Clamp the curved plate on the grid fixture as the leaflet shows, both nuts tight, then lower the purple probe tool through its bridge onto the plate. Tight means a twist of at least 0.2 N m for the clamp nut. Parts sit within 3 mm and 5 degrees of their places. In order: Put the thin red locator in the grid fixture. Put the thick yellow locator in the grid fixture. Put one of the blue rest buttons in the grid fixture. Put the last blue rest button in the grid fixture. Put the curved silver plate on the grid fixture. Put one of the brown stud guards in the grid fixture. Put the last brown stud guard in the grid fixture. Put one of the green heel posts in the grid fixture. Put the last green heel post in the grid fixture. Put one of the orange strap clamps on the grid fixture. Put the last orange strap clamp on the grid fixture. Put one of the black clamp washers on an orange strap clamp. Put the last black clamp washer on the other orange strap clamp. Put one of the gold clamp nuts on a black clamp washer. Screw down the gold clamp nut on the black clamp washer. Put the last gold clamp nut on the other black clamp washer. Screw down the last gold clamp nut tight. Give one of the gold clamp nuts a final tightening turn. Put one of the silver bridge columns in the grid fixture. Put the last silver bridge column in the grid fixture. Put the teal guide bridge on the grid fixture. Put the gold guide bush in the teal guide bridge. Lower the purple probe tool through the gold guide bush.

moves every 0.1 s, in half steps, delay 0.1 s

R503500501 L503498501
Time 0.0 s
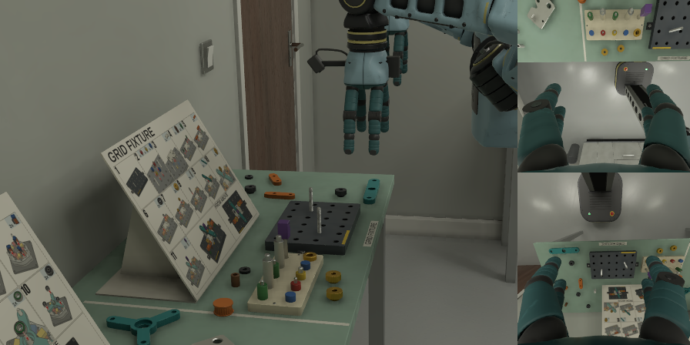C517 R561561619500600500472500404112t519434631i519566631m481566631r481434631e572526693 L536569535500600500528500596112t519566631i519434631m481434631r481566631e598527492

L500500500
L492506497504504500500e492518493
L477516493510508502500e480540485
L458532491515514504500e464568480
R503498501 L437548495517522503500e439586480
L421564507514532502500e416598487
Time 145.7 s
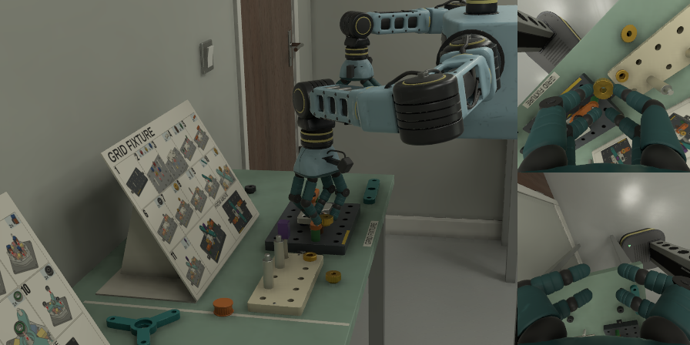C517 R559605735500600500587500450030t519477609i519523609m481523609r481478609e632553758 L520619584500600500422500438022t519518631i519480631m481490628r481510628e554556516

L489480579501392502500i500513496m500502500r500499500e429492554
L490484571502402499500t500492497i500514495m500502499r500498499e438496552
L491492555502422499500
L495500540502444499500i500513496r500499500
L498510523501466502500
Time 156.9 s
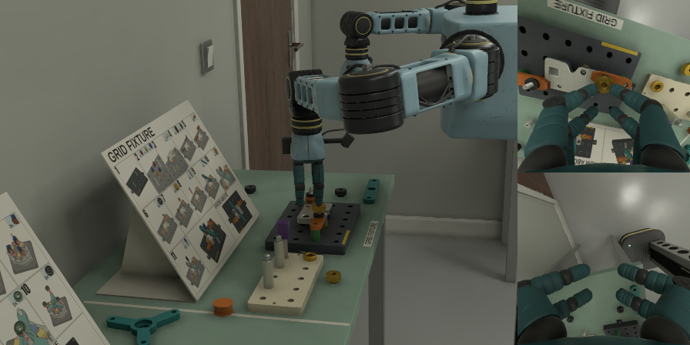C517 R559605735500600500587500450030t519477609i519523609m481523609r481478609e632553758 L517618603500600500499500400015t519516631i519485630m481484631r481516630e538555530

L502514499500506500500t500499500i500502500m500502500r500498500
L503512501500516500500t500503501i500497501m500498501r500501501
L503510505500538500500r500503502e493498508
L504510509500564500500t500505502i500494502e491494509
L507510514500598500500t500506503
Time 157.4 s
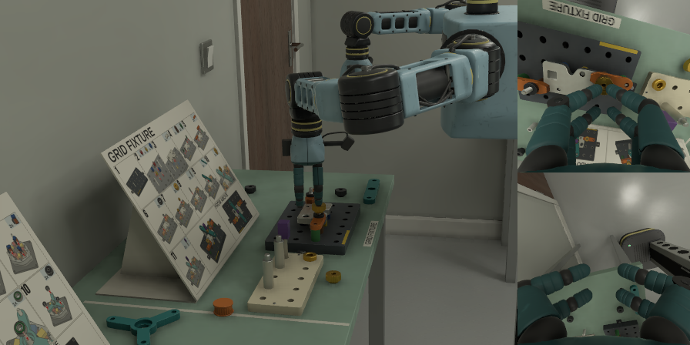C517 R559605735500600500587500450030t519477609i519523609m481523609r481478609e632553758 L517619603500600500491500400004t519511629i519490629m481487630r481513630e537555530

L510510517501626502500i500493503
L517510516501646502500t500507503i500493503
L520512513501654502500i500493503
L522512509502658499500t499508503i500492503e495502507
L524512504502658499500i500491503e498496501
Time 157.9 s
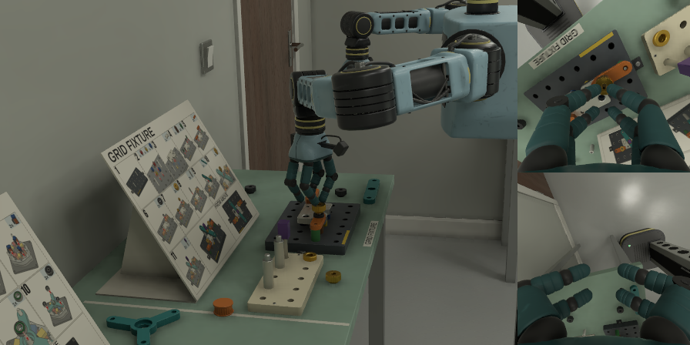C517 R559605736500600500587500450030t519477609i519523609m481523609r481478609e632553758 L519619607500600499419499441006t519511630i519489630m481486631r481514631e535554533

L524512499502658499500t499509503
L526512494502658499500t500510503i500490503
L523512489502658499500
L522512485502658499500t500510503
L518512478502658499500t500500501i500490504e515500481
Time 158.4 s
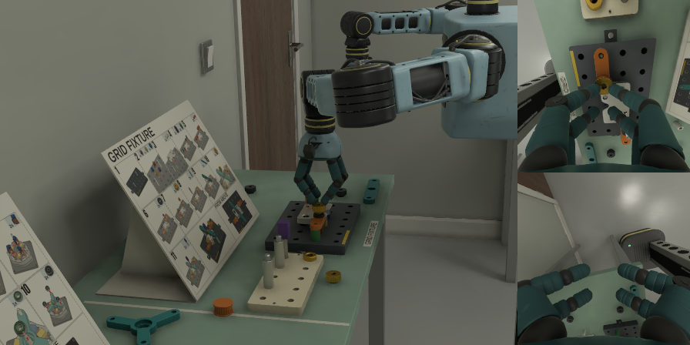C517 R559605736500600500587500450030t519477609i519523609m481523609r481478609e632553758 L524619607500600499411500546014t518517632i519488630m481486631r481514631e535554533

L515510475502658499500t500495498e518496478
L508510471502658499500t500494498e522498476
L504510471501658497500i500490504e522502476
L497512470501656497500i500490504e522502476
L491512473501656497500t500499500i500490505e519502480
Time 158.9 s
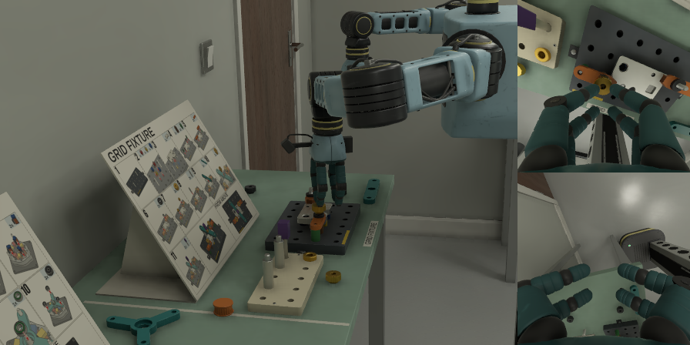C517 R559605736500600500587500450030t519477609i519523609m481523609r481478609e632553758 L527619603499600499502501600012t518515631i519487630m481486631r481514631e538553529

L486512476501656497500e516500483
L481512480501658497500i500489505e513502489
L477512484499658498500e509500496
L475512490498658496500i500488505
L474512497498658496500
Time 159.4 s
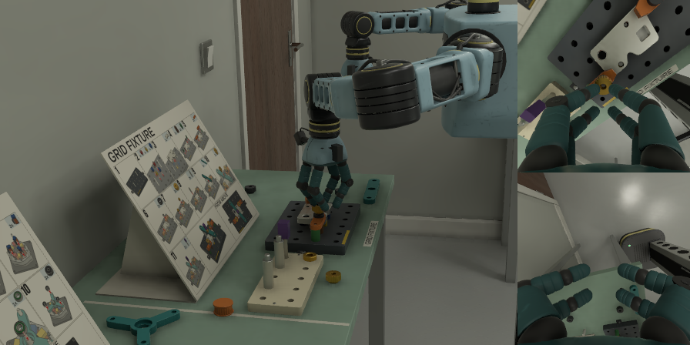C517 R559605735500600500587500450030t519477609i519523609m481523609r481478609e632553758 L524619599499600500590501543011t518514631i519487630m481486631r481514631e542553525

L476512501498658496500i500487505
L477512507499658498500e485498516
L478512510497654499500i500486505e482494518
L484512512497630499500i500485505
L490508511497600499500
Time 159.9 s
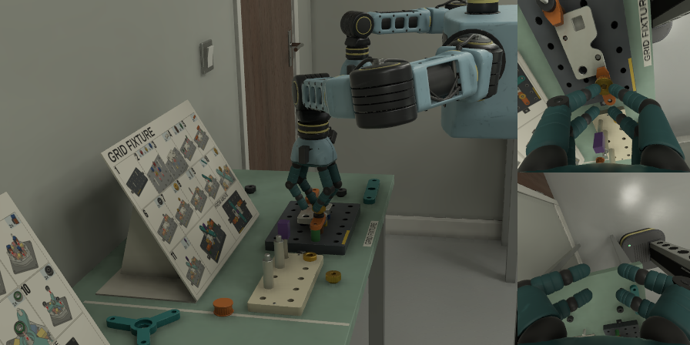C517 R559605735500600500587500450030t519477609i519523609m481523609r481478609e632553758 L519619599499600501579501439010t518514631i519488631m481486631r481514631e541552526

L495500507497562499500i500484505
L499494503497530499500i500483505
L503490496498488501500i500491502
L507488492498452501500i500506497
L514492487498408501500i500511496
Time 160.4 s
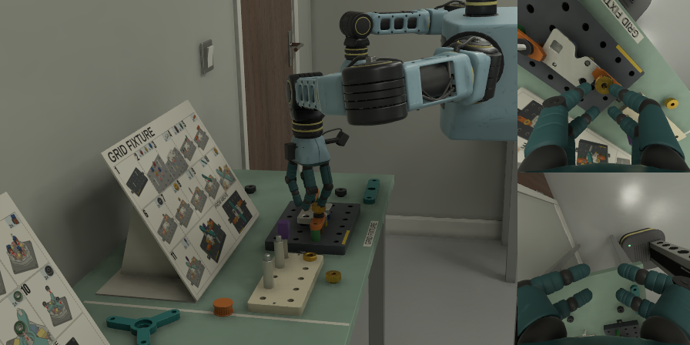C517 R559605735500600500587500450030t519477609i519523609m481523609r481478609e632554758 L518619601501600500546500411023t518514631i519475635m481486631r481514631e539551528

L517498485500376500500
L521500488500356500500e512502488
L524500490500348500500e511500490
L527500496500344500500e507498492
L527500500500342500500e505502496
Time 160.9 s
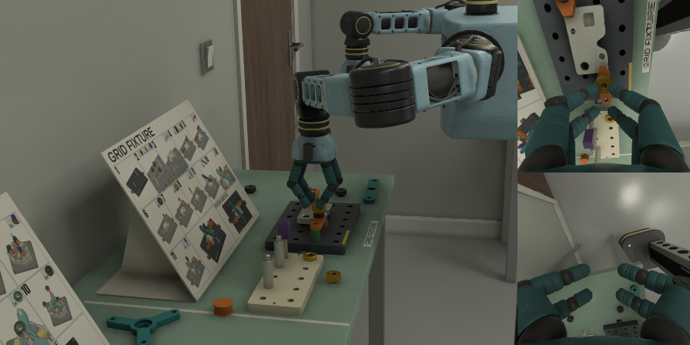C517 R559605735500600500587500450030t519477609i519523609m481523609r481478609e632553758 L521618599500600500596500474013t518514631i519485631m481486631r481514631e541552526

L525500506500342500500e500500500
L523500511500344500500e494500505
L519500515500344500500e487502511
L516498519500344500500e485500514
L510500522500342500500e482498518
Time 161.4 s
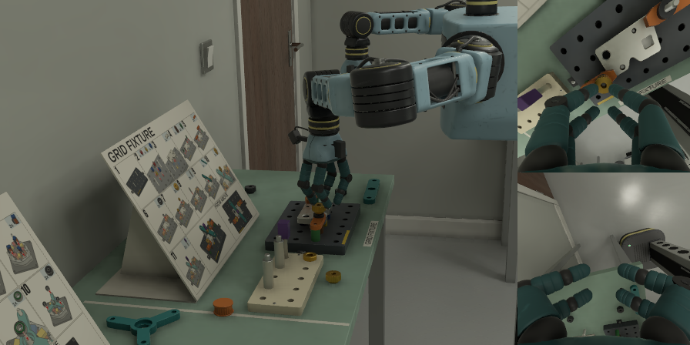C517 R559605735500600500587500450030t519477609i519523609m481523609r481478609e632554758 L525618600500600500566500575013t518514631i519485631m481486631r481514631e541552526

L507500523500342500500
L501500524500342500500
L495498522500344500500
L490500520500344500500
L485500516500344500500e485498519
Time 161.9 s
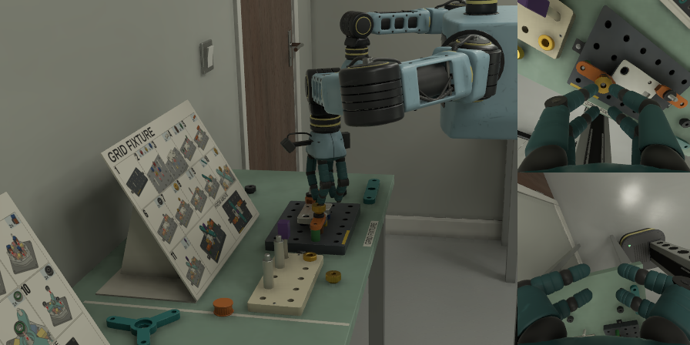C517 R559605735500600500587500450030t519477609i519523609m481523609r481478609e632553758 L526618605500600500462500592013t518514631i519485631m481486631r481514631e537552530

L482500513500342500500e485498516
L479500508500342500500e490498511
L478500504500344500500e494500510
L477500498500344500500e497498504
L478498491498344501500
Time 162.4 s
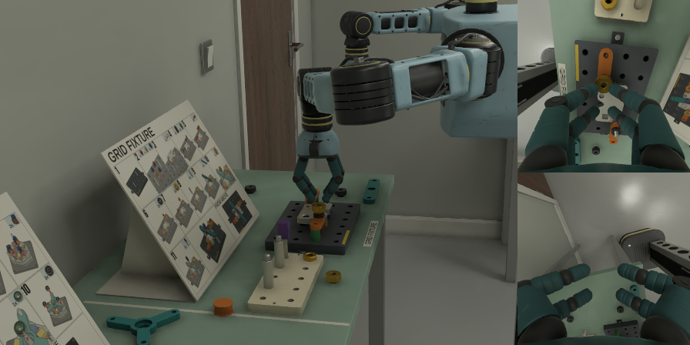C517 R559605735500600500587500450030t519477609i519523609m481523609r481478609e632553758 L522618608501600500400501507013t518514631i519485631m481486631r481514631e535552533

L480498487500344500500
L484498481500344500500
L488500479500346500500
L492500479500364500500
L496500482500388500500
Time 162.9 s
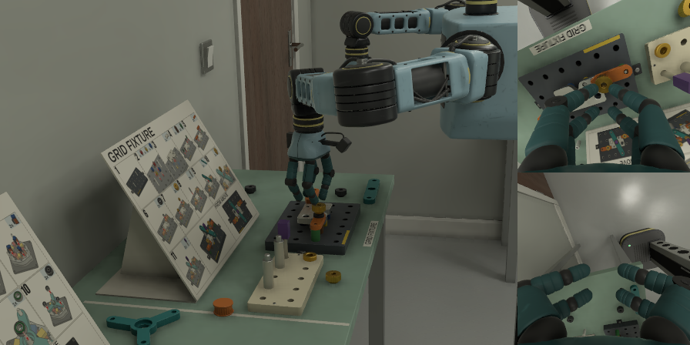C517 R559605735500600500587500450030t519477609i519523609m481523609r481478609e632553758 L518618605500600500449500414013t518514631i519485631m481486631r481514631e536553531

L498500487500428500500
L501500493500462500500
hold
hold
hold
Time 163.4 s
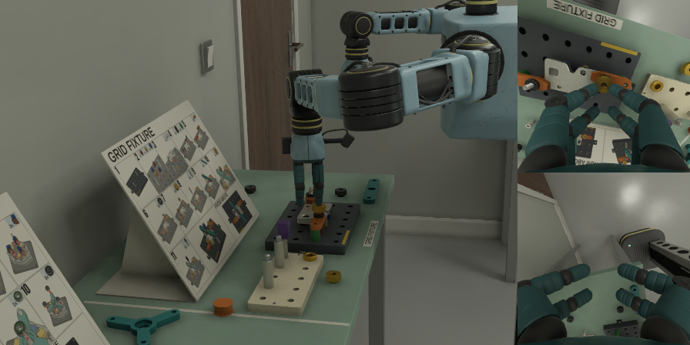C517 R559605735500600500587500450030t519477609i519523609m481523609r481478609e632553758 L517618603500600500499500400013t518514631i519485631m481486631r481514631e538554530

hold
L502508499
L502516499
L502518499500506500500e494498505
L501514502500516500500
L503510505500538500500
